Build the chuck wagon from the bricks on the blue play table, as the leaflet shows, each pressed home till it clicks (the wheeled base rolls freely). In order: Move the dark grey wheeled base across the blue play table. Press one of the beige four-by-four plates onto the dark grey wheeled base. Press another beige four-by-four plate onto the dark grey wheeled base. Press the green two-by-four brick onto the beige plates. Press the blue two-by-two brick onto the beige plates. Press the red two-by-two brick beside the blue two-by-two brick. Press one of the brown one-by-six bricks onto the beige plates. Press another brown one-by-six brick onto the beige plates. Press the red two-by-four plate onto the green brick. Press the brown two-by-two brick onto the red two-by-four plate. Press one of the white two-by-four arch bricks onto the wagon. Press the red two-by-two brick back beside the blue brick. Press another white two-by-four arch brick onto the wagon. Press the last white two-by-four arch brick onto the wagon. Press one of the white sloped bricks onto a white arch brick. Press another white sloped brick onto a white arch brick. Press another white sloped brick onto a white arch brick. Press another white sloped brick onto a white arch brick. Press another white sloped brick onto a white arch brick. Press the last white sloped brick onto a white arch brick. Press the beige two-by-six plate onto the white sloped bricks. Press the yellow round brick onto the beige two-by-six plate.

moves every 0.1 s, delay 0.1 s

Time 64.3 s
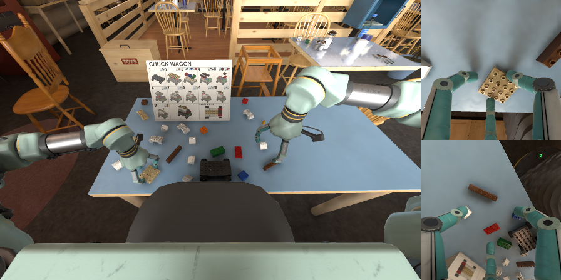C551 R555605326500600500409500459093t500446646i547527646m452527647e620545297 L430636318500600500585500553060t500539646i530483646m465479647e368566287 E500552

Lt500496500i499501500m505503499
Lt500498500m503502500
L500498499i501499501m502501500
Lt500499500i502499501m501501500
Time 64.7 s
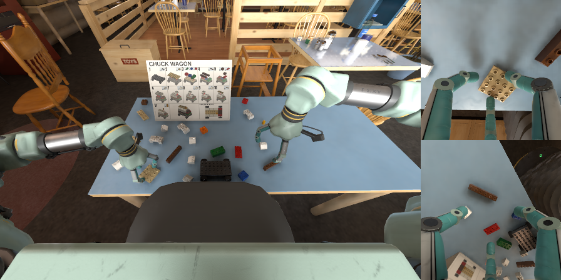C551 R556605326500600500409500459093t500446646i547527646m452527647e620545297 L430635318500600501585500553057t500537646i529484646m467480646e368565286 E500552

Lm500501500
Li502499500
Lt500501500
hold
Li501499500
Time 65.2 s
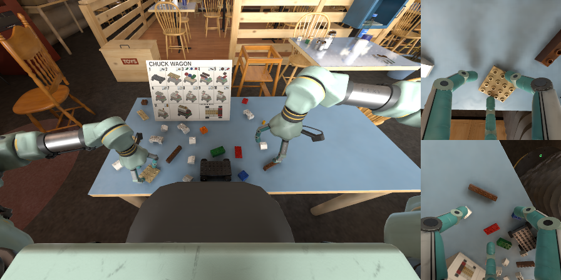C551 R556605326500600500409500459093t500446646i547527646m452527647e620545297 L430635318500600501585500553059t500537647i531482646m466480647e368565286 E500552

L500500499t500501500i502498500
Lt500501500
L500499499i502499500
hold
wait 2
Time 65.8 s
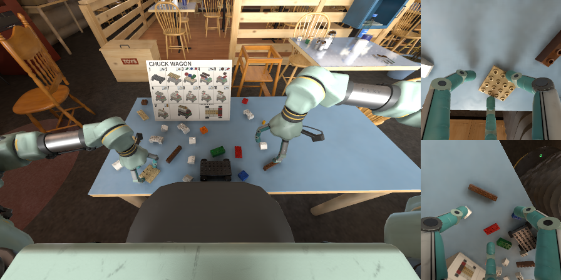C551 R556605326500600500409500459093t500446646i547527646m452527647e620545297 L430635318500600500585500553062t500539647i534480646m466481647e368565286 E500552

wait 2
Lt500496499i496503499m505503499
Lt500497500i497502500m503502500
Lt500497499i496502499m504502499
Lt500500501i500500501m500500501
Lt500498500i498501500m502501500
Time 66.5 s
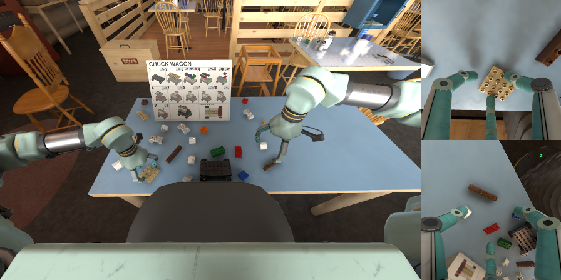C551 R556605326500600500409500459093t500446646i547527646m452527647e620545297 L430635318500600501585500553055t500536646i531482646m470483646e368565286 E500552

Lt500497500i497502500m504502500
Lm503502499
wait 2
L500498499m501501500
hold
L500497500i501499500
L500496500t500501500i502499500m498499500
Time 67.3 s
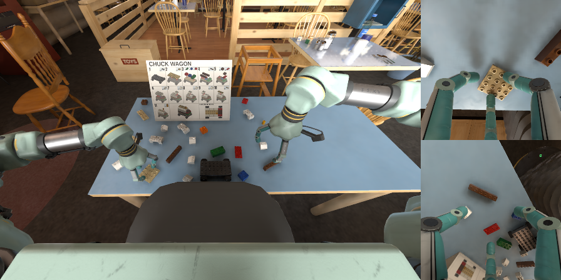C551 R556605326500600500409500459093t500446646i547527646m452527647e620545297 L430634318500600501585500553048t500533646i528484646m473484646e368565286 E500552

L501495499t500502500
L501494499i502498501m496498501
hold
L500500499t500501500
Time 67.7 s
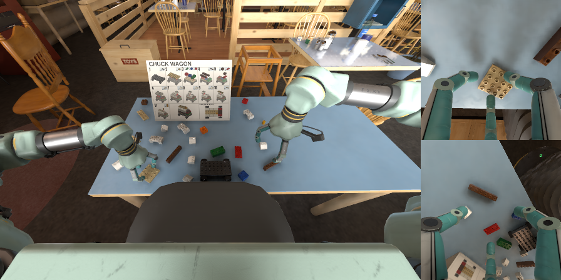C551 R556605326500600500409500459093t500446646i547527646m452527647e620545297 L430633318500600501585500553053t500535646i530483647m470483646e368565287 E500552

Li501500500
hold
hold
hold
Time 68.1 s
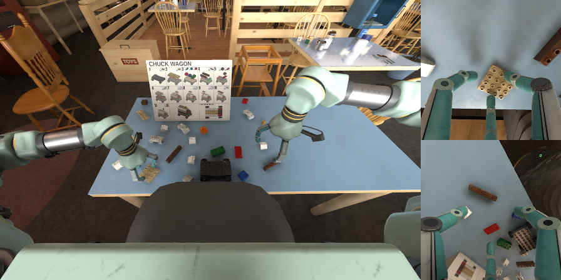C551 R556605326500600500409500459093t500446646i547527646m452527647e620545297 L430634318500600501585500553055t500536646i531482647m469482647e368565287 E500552

L500496499
L500493499
L500490500
L500490500
L501492500
